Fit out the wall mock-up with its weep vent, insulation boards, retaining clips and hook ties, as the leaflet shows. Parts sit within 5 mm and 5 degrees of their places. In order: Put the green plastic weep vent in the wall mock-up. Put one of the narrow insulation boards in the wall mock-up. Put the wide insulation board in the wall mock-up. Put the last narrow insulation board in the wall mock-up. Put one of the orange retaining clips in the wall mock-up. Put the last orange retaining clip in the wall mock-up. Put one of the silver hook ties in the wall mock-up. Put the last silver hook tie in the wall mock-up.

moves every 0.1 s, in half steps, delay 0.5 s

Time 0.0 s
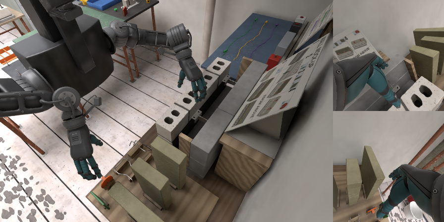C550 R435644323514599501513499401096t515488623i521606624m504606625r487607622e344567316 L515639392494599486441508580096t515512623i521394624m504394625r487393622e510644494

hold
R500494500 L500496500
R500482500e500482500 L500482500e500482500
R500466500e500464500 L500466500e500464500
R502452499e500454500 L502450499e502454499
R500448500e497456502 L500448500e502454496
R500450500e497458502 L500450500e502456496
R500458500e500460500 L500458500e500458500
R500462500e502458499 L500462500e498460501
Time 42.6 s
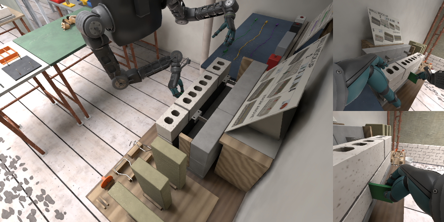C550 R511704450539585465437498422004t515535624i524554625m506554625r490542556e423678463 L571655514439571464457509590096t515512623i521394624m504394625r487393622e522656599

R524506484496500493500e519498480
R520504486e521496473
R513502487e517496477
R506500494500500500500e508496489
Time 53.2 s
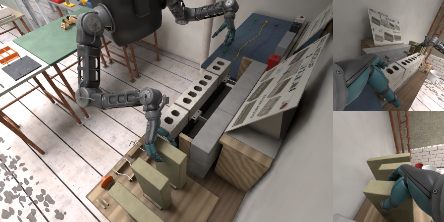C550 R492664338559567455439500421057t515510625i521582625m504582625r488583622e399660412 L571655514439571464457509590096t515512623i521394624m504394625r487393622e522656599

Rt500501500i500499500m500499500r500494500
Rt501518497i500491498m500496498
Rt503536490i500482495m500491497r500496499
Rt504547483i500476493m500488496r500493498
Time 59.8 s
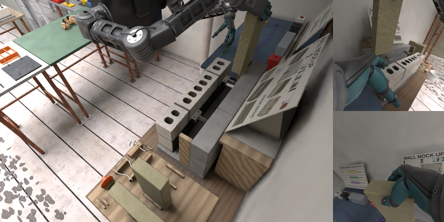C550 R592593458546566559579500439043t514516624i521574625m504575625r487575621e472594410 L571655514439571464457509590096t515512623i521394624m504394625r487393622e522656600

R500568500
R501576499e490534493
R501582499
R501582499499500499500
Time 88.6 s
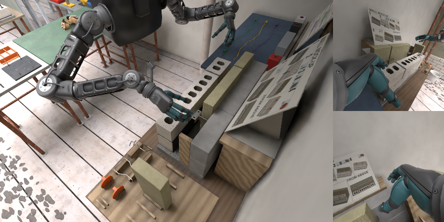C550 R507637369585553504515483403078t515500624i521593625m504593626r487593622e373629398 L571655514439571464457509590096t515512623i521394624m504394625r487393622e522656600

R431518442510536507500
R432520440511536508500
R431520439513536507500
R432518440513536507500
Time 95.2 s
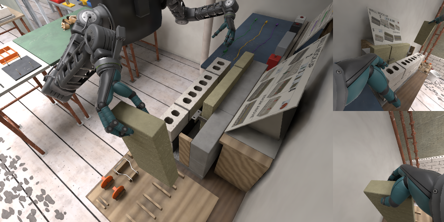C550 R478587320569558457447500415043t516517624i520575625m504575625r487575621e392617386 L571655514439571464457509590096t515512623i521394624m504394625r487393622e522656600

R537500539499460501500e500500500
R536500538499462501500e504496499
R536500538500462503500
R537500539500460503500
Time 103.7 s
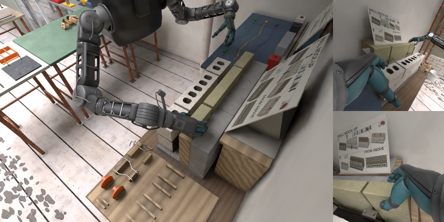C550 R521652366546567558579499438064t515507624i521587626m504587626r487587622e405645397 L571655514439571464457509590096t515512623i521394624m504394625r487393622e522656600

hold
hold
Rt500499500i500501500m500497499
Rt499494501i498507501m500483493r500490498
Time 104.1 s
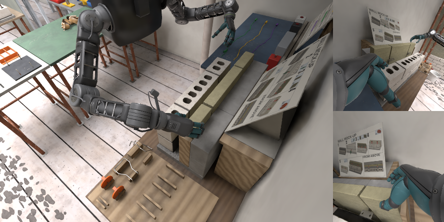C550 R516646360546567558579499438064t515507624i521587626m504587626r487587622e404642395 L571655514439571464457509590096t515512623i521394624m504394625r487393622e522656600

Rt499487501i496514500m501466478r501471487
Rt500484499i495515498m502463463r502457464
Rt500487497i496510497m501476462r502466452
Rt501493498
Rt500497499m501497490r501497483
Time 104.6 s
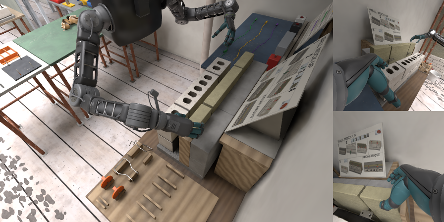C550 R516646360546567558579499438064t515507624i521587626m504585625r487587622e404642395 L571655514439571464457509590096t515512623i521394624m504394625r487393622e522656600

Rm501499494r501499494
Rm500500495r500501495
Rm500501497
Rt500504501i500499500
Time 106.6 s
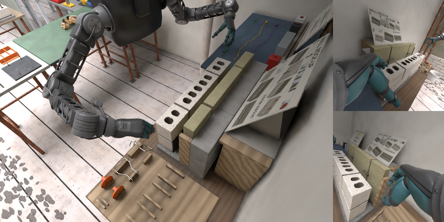C550 R469651352534591524594468491021t515521624i515570625m506543573r490541566e374638403 L571655514439571464457509590096t515512623i521394624m504394625r487393622e522656600

R418568493465474496500
R418570493465474496500e478514537
R418570493463476498500
R418572493463476498500
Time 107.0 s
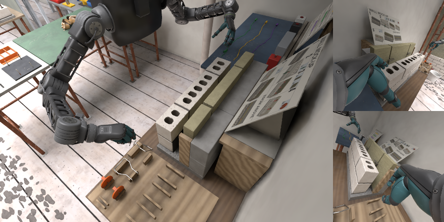C550 R449662349534594502591466522020t515522624i515571625m506544575r490540566e363641412 L571655514439571464457509590096t515512623i521394624m504394625r487393622e522656600

R419572494465474496500
R421572493465474496500
R419572492465476496500
R418572493465476496500
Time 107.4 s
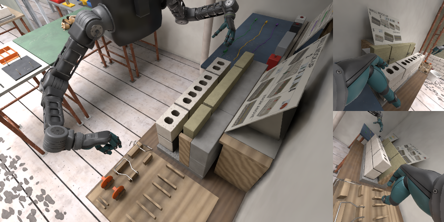C550 R431677347538591485584472546020t515522624i515571625m506544575r490540566e359645421 L571655514439571464457509590096t515512623i521394624m504394625r487393622e522656600

R428570491469478498500
R445568488472480498500
R470560482479486499500
R494556480486490500500
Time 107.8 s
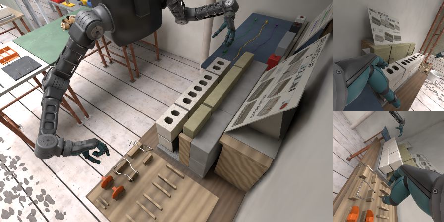C550 R414692345546584470573484566020t515522624i515571625m506544575r490540566e358648426 L571655514439571464457509590096t515512623i521394624m504394625r487393622e522656600

R510542481
R513528487
R508514491
hold
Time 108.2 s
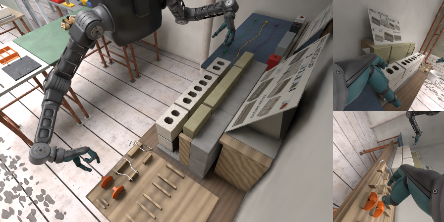C550 R403706343553575461563497578020t515522624i515571625m506544575r490540566e360650426 L571655514439571464457509590096t515512623i521394624m504394625r487393622e522656600

hold
hold
R508506497
R517514491500502500500t500505500i500496500
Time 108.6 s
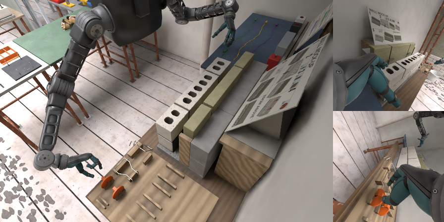C550 R404712340553574460561499579020t515522624i515571625m506544575r490540566e364651423 L571655514439571464457509590096t515512623i521394624m504394625r487393622e522656600

R524524487
R524526484i500496500
R521526484t500503499i500497499m500500499r500500499
R517522486499502501500t501512497i501489497m500500497r500500497
R511518491t500503499i500496499m500500499r500500499
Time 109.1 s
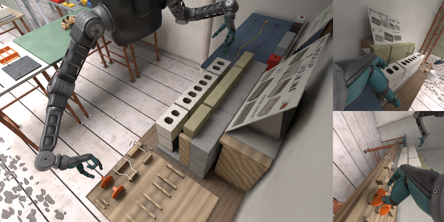C550 R405713339553575459561499579020t515522624i515571625m506544575r490540566e365651422 L571655514439571464457509590096t515512623i521394624m504394625r487393622e522656600

R507512496t501509498i501491498m500500498r500500498
R503506497t501508498i501492498m500500497r500500497
Rt501506499i501494499
Rt500504500i500496500m500500497r500500497
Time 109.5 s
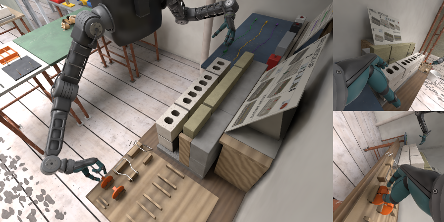C550 R410718336553574459562499579013t515527624i515567625m506543574r490541566e370653418 L571655514439571464457509590096t515512623i521394624m504394625r487393622e522656600

Rt500505499i500495499m500500497r500500497
Rt501514495i502486495m500500497
Rt503521491i504479490m500500497r500501498
Rm500500497r500501498
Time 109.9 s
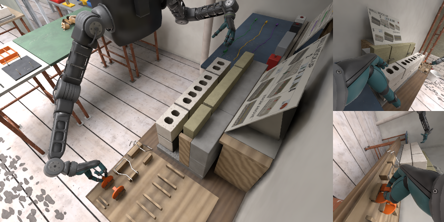C550 R411720335552574458563500578002t516535622i516560623m507544570r490541562e373653416 L571655514439571464457509590096t515512623i521394624m504394625r487393622e522656600

Rt503522491i504478490r500501498
Rm500501498r500501498
hold
R501500501m500501499r500501499
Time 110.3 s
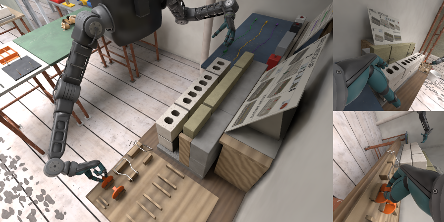C550 R411720335552575458563500578000t515536623i516559624m507544566r490541558e373653416 L571655514439571464457509590096t515512623i521394624m504394625r487393622e522656600

R501486501
R501468501e479490507
R503444503
R507426507
R523420517500498497500
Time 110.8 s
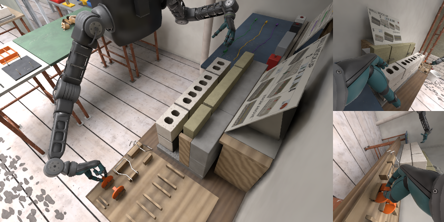C550 R411720335552574458563500578001t517536623i519559624m507545564r490542556e373653416 L571655514439571464457509590096t515512623i521394624m504394625r487393622e522656600

R539420523499498496500
R554422530
R563424536496500496500t505522491i501478490m500500499
R567424540496500493500
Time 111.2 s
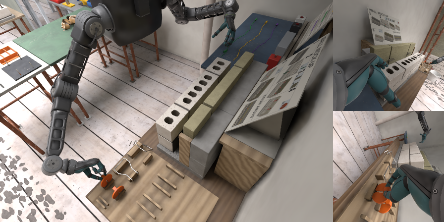C550 R412714335552575458563500578001t516536623i519559624m507545563r490543556e369651418 L571655514439571464457509590096t515512623i521394624m504394625r487393622e522656600

R569426541497500494500e486502520
R569424538497500494500
R569424538497498494500
R570424540497498494500
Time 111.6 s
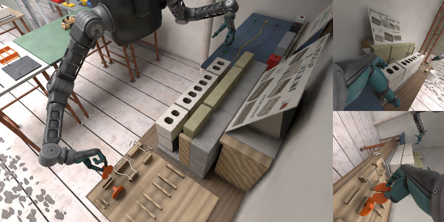C550 R419697340553574458562500578001t514536623i519559624m507545563r490543556e362651424 L571655514439571464457509590096t515512623i521394624m504394625r487393622e522656600

R570426540496498496500
R569430541496500496500
R570436545
R572446550499500496500
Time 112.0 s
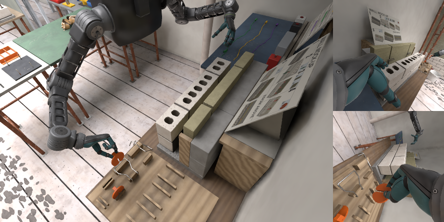C550 R435679349555570455563500578001t516536623i516559624m507545562r490543556e360652429 L571655514439571464457509590096t515512623i521394624m504394625r487393622e522656600

R573454554e507494484
R576466559
R576476565500498500500
R578488569501498501500
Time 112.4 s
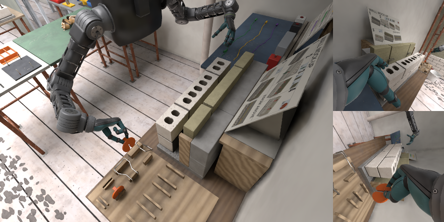C550 R450664357557568453562501578001t516536623i516559624m507545562r490543556e360651427 L571655514439571464457509590096t515512623i521394624m504394625r487393622e522656600

R580494572
R581498575501500501500
R581500575501500501500
R581500575503498503500
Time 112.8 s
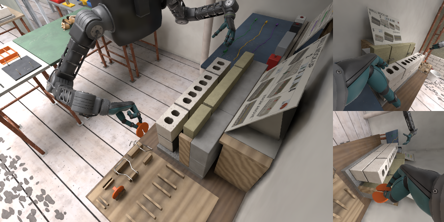C550 R464655367558567453562501578001t516536623i516559624m507545562r490543556e362651425 L571655514439571464457509590096t515512623i521394624m504394625r487393622e522656600

R581500575e565526476
R581498575503500503500e576532482
R581500578e583534489
R581498575503500503500e589532494
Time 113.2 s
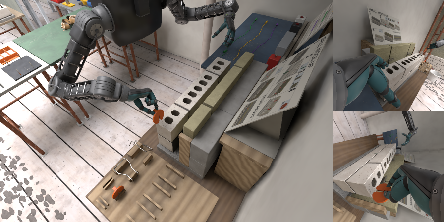C550 R481654382557568454562501578001t516536623i516559624m507545562r490543556e366651420 L571655514439571464457509590096t515512623i521394624m504394625r487393622e522656600

R581500575e593532501
R581500575503498503500e598528505
R579500576e598524511
R579498576503500503500e598520517
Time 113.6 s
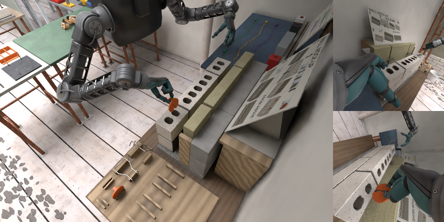C550 R500654400555570455562501578001t516536623i516559624m507545562r490543556e384657414 L571655514439571464457508590096t515512623i521394624m504394625r487393622e522656600

R581500575e598514522
R582500576503500503500e597510527
R579500576e594506529
R579498576501498501500e588490515
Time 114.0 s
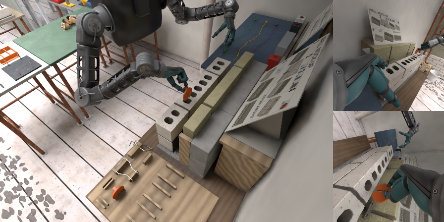C550 R515654414554572456562501579001t516536623i516559624m507545562r490543556e399662414 L571655514439571464457509590096t515512623i521394624m504394625r487393622e522656600

R581498575503498503500e583468489
R580498572e580448472
R579502565501500501500e577452483
R576506551503500500500e569468509
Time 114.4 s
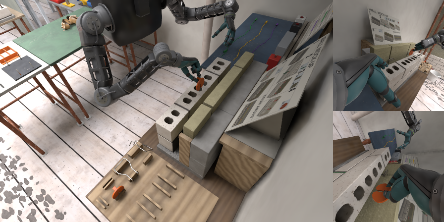C550 R532654430553574458562501579001t517536623i516559624m507545562r490543556e420665418 L571655514439571464457509590096t515512623i521394624m504394625r487393622e522656600

R571510536504500501500
R565512513
R559514496
R542512491
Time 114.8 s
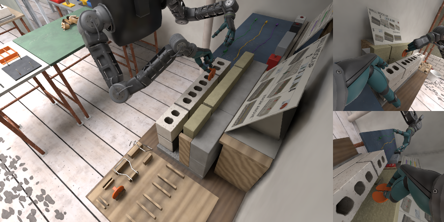C550 R551654448551575459561502579001t517536623i516559624m507545562r490543556e443656417 L571655514439571464457509590096t515512623i521394624m504394625r487393622e522656600

R527508492
R513506496
R504502499t502522491
hold
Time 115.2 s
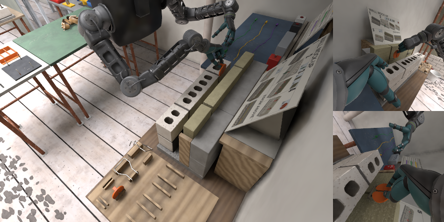C550 R564656454550577460562501579001t517536623i516559624m507545562r490543556e452653421 L571655514439571464457508590096t515512623i521394624m504394625r487393622e522656600

hold
R503502497499498499500
R504506493497496497500
R507510490496496496500
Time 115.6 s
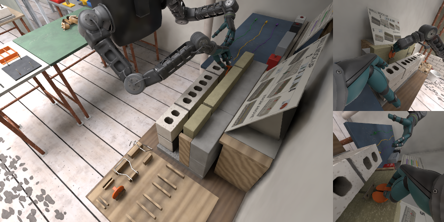C550 R571658452550576460561501579001t517536623i516559624m507545562r490543556e456651423 L571655514439571464457509590096t515512623i521394624m504394625r487393622e522656600

R507514490494496497500
R506518494
R501520499
R500522500
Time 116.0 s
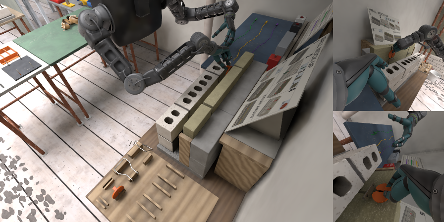C550 R571658452551576460561501579001t516536623i516559624m507545562r490543556e455651422 L571655514439571464457509590096t515512623i521394624m504394625r487393622e522656600

R500524500
R500524500
R500524500
R500522500
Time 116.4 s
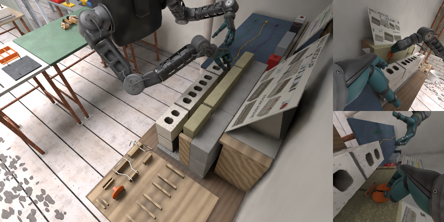C550 R572661451554574459559502581001t516536623i516559624m507545562r490543556e455652422 L571655514439571464457509590096t515512623i521394624m504394625r487393622e522656600

R500520500
R500516500
R500510500
hold
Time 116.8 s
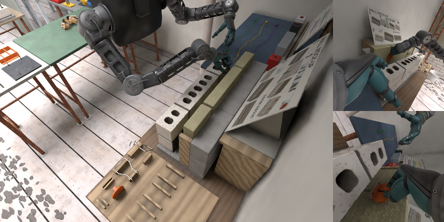C550 R572665451553574459559502581001t516536623i516559624m507545562r490543556e453653422 L571655514439571464457509590096t515512623i521394624m504394625r487393622e522656600

hold
R500500500
hold
Rt501517494i503483493
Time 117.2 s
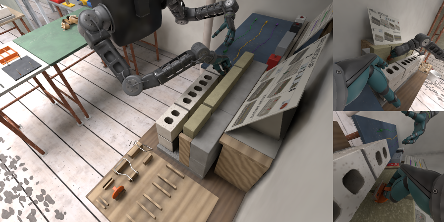C550 R572670451553574459559502581001t516536623i516559624m507545562r490543556e452654423 L571655514439571464457509590096t515512623i521394624m504394625r487393622e522656600

Rt500506498i501494498
Rt500499500i500501500
Rt500497500i499503500
Ri500503500
hold
Rt500497500m500500502r500499502
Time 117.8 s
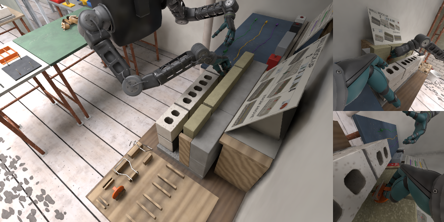C550 R572670451553574459559502581001t516536623i516559624m507545562r490543556e452655423 L571655514439571464457509590096t515512623i521394624m504394625r487393622e522656600

Rt500496501m500499506r500499505
Rt499496501i499502501m500498507r500499505
Rt499497501m500499507r500499506
Ri499502501m500500505r500499505
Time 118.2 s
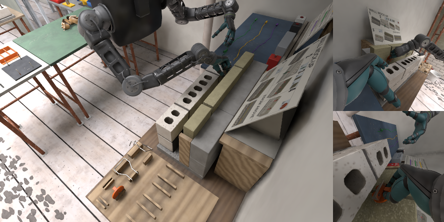C550 R572670451553574459559502581005t516533623i516562624m507545562r490543556e452655423 L571655514439571464457509590096t515512623i521394624m504394625r487393622e522656600

R499498501r500499504
R490488507i500501500m499500502
R480476512t500495500i500505500m499500502
R465466508501500501500
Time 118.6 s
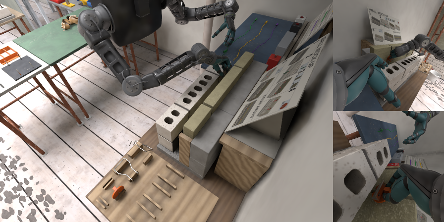C550 R572670451553574459559502581009t516529624i516564624m507544568r490542560e452655423 L571655514439571464457509590096t515512623i521394624m504394625r487393622e522656600

R450462497
R437470473503500503500t500498500
R428482450503502506500
R421492435504502507500
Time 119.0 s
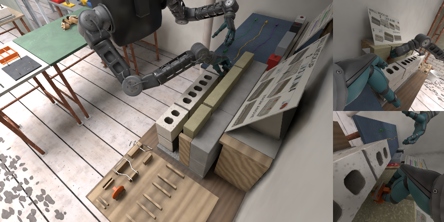C550 R571669451554574459559502581012t515528624i515566625m507543572r490540565e452655423 L571655514439571464457509590096t515512623i521394624m504394625r487393622e522656600

R420496428506500506500
R418498424506500506500e416500460
R419496422503500506500e417494465
R421498424504500507500
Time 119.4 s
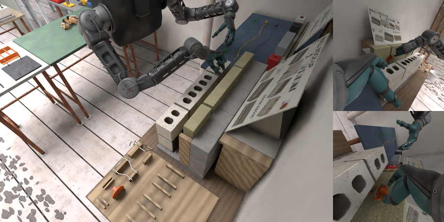C550 R562662450553575460559502581019t515523624i515571625m506543574r490540566e446655419 L571655514439571464457509590096t515512623i521394624m504394625r487393622e522656600

R421496424504502507500
R419496422504502507500
R419496422503500506500
R419498425506500506500
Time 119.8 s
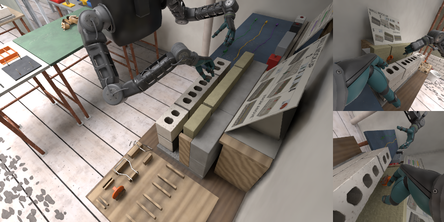C550 R543661434549578462559501580019t515523624i515571625m506543574r490540566e426655408 L571655514439571464457509590096t515512623i521394624m504394625r487393622e522656600

R419496425506502506500
R421496424504502507500
R421496424503500506500
R421496424504500504500e425464500
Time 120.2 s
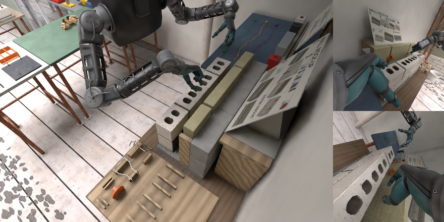C550 R528660420546581464560502580019t515522624i515571625m506543574r490540566e412652403 L571655514439571464457509590096t515512623i521394624m504394625r487393622e522656600

R418498424506502506500
R419498425504502507500
R419496425504500507500
R421496424504500507500
